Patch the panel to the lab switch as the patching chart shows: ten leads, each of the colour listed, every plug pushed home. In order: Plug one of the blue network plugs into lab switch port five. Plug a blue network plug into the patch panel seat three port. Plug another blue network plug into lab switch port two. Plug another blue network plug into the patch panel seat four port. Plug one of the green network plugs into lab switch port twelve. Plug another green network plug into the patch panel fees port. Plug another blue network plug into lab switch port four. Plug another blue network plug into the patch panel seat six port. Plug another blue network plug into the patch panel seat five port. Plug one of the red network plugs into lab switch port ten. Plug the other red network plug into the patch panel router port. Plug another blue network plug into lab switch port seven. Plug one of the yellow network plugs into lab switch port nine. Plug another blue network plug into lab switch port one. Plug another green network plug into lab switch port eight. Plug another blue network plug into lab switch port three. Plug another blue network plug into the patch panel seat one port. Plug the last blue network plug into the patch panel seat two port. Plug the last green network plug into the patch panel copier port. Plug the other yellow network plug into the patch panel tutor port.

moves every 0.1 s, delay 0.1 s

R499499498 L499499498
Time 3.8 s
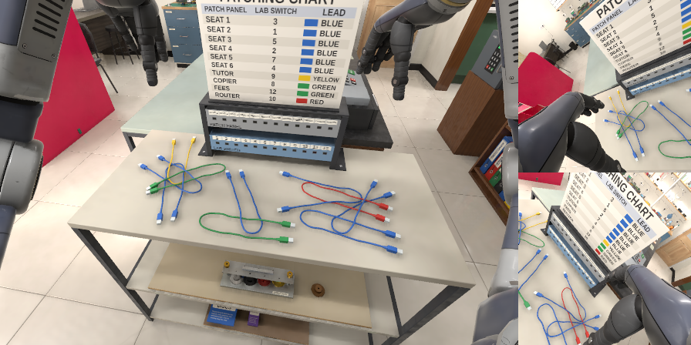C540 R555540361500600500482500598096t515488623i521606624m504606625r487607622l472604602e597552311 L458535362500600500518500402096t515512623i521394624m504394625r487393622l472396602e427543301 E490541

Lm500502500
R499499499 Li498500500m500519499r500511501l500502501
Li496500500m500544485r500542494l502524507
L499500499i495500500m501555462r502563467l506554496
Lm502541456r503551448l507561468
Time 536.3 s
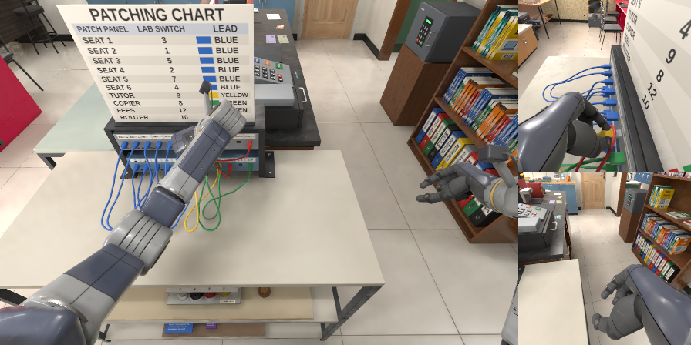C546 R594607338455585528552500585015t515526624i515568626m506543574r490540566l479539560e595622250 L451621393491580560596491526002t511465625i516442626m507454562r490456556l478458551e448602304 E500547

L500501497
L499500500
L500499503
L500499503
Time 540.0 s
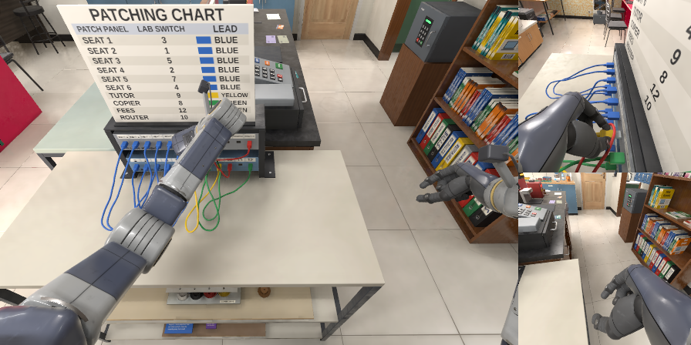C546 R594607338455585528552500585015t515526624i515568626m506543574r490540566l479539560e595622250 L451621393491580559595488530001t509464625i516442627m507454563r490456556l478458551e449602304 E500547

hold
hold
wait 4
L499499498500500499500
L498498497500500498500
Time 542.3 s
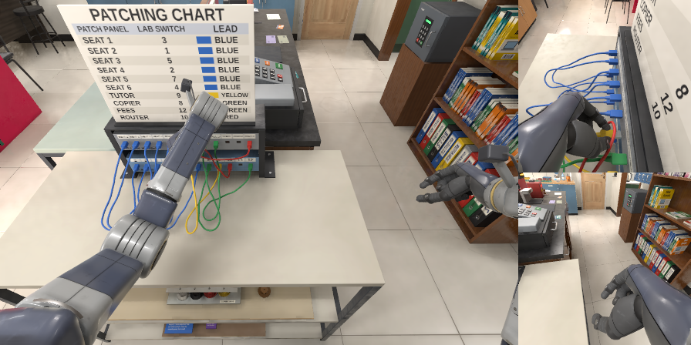C546 R594606338455585528552500585015t515526624i515568626m506543574r490540566l479539560e595622250 L451623392507580559591471530001t509464625i516442627m507454563r490456556l478458551e447603303 E500547

hold
hold
L499499499
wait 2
L500499500
hold
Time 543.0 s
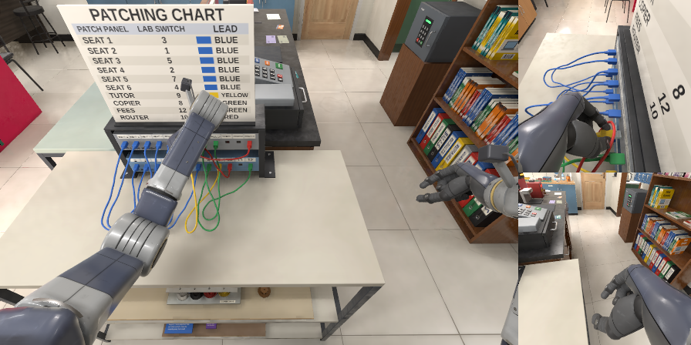C546 R594606338455585528552500585015t515526624i515568626m506543574r490540566l479539560e595622250 L451622393507580559591470530001t509464625i516442627m507454563r490456556l478458551e447603303 E500547

L500499501
L499499502
L499498502
Lt507480494i503520493
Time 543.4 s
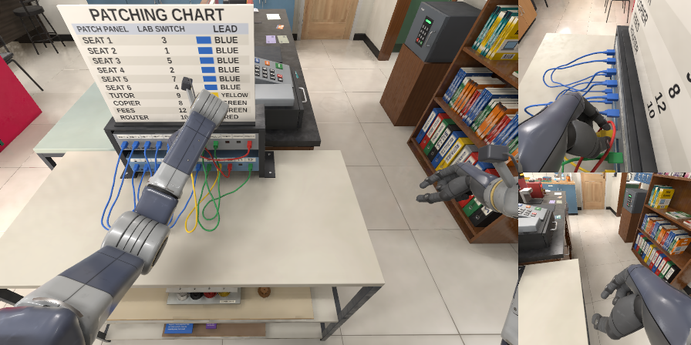C546 R594606338455585528552500585015t515526624i515568626m506543574r490540566l479539560e595622250 L451622394507581559591470530001t509464625i516442627m507454563r490456556l478458551e447602304 E500547

Lt508478492i504523491
L499500500t508475491i505526490
Lt508472489i505529487
Lt509470488i504531485
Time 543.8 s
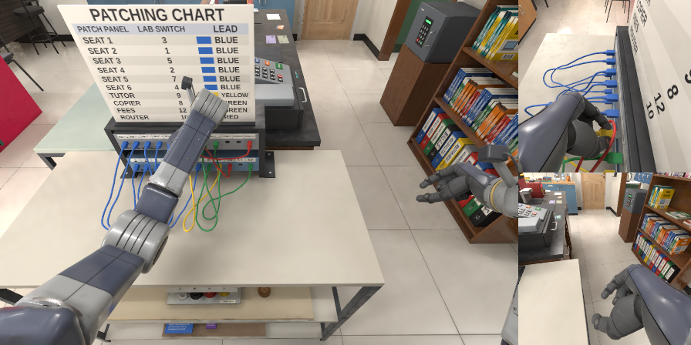C546 R594606338455585528552500585015t515526624i515568626m506543574r490540566l479539560e595622250 L451622394507581559591471530000t509463624i518442627m507454563r490456556l478458551e447602304 E500547

Lt510467486i506533483
hold
hold
hold
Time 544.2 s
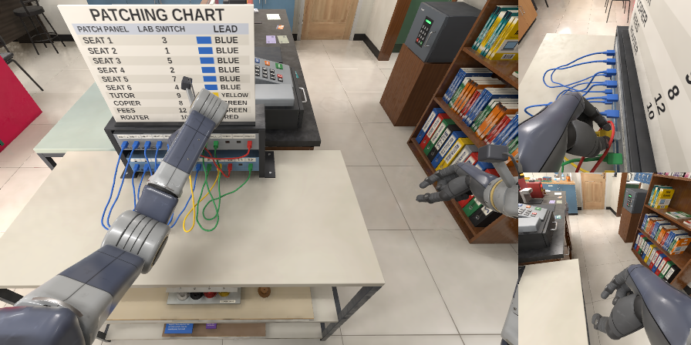C546 R594606338455585528552500585015t515526624i515568626m506543574r490540566l479539560e595622250 L451622394507581559591470530000t507463624i516443627m507454563r490456556l478458551e447602304 E500547

hold
hold
hold
Lt514476492i504523490
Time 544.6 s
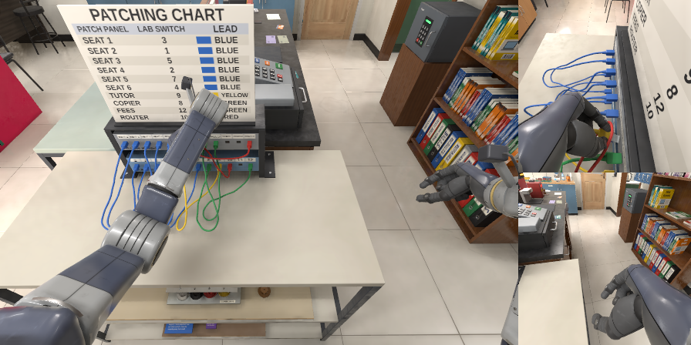C546 R594607338455585528552500585015t515526624i515568626m506543574r490540566l479539560e595622250 L451622394507580559591470530000t503462624i517444626m507454563r490456556l478458551e447602304 E500547

Lt514484496i502515494
hold
hold
Li502516494
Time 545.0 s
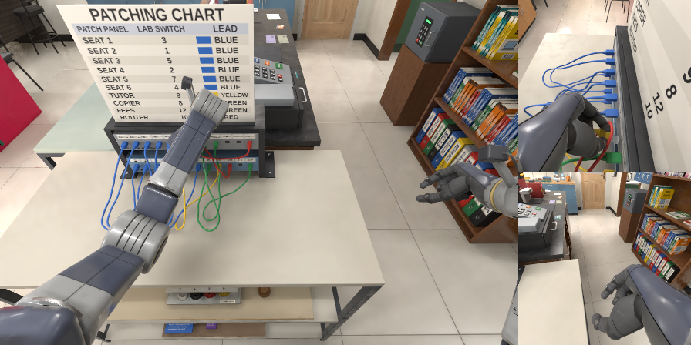C546 R594606338455585528552500585015t515526624i515568626m506543574r490540566l479539560e595622250 L451622394507580559591470530000t503462624i517444626m507454563r490456556l478458551e447602304 E500547

Lt513481494i502518493
Lt513479493i503520492
Lt513481494i503519493
Lt513478493i504521492
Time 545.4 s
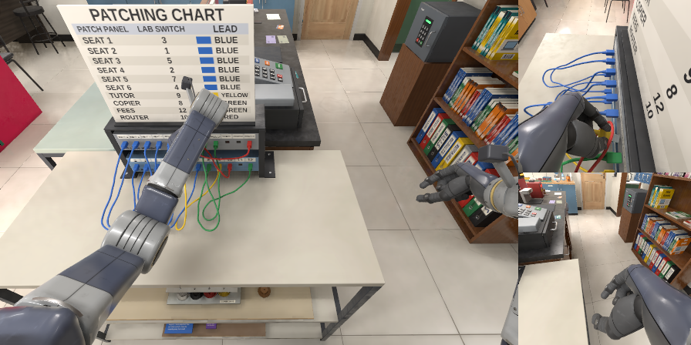C546 R594607338455585528552500585015t515526624i515568626m506543574r490540566l479539560e595622250 L451622394507580559591470530000t504463624i516444626m507454563r490456556l478458551e447602304 E500547

Lt513475492i504524490
Lt513474491i503526488
Lt512477493i504522491
Lt512479494i504521492
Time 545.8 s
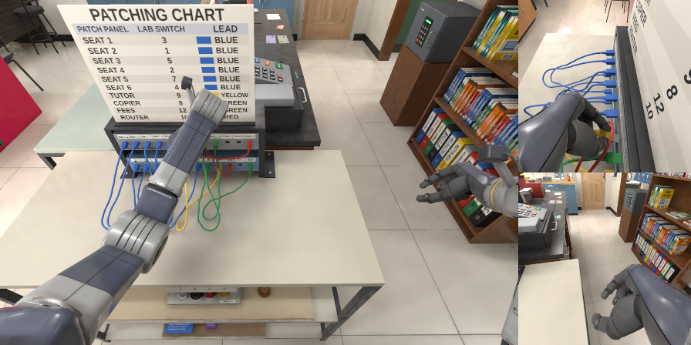C546 R594607338455585528552500585015t515526624i515568626m506543574r490540566l479539560e595622250 L451622394507580559591470530000t504463624i516444626m507454563r490456556l478458551e447602304 E500547

L499500499500499499500t512475491i504524489
L498500499499496497500t513472490i505527488
L497500498498493496500t513473491i505525489
L496501497497492495500t513477493i503521492
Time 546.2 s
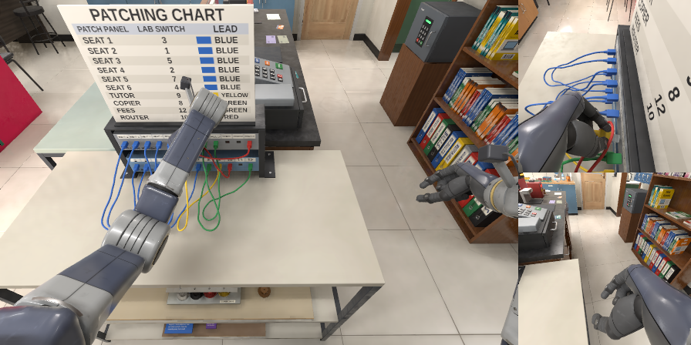C546 R594606338455585528552500585015t515526624i515568626m506543574r490540566l479539560e595622250 L450622394507581559589469533000t504463624i517444626m507454563r490456556l478458551e448601305 E500547

L496502497497492495500t512482495i502516494
L497501497i503517494
L498500498500499499500t512481495
L499499499
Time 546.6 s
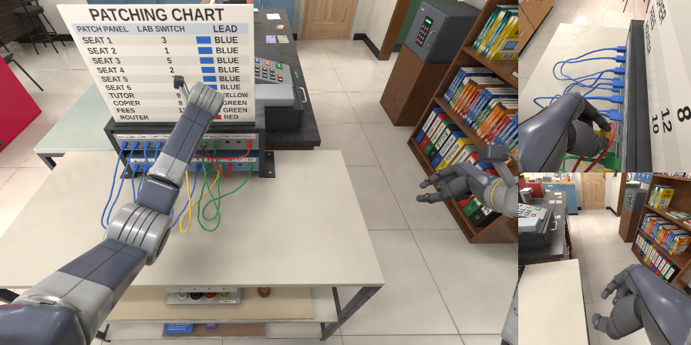C546 R594607338455585528552500585015t515526624i515568626m506543574r490540566l479539560e595622250 L449623393506582557583465543000t505463624i517444627m507454563r490456556l478458551e449599306 E500547

L499499501
hold
hold
hold
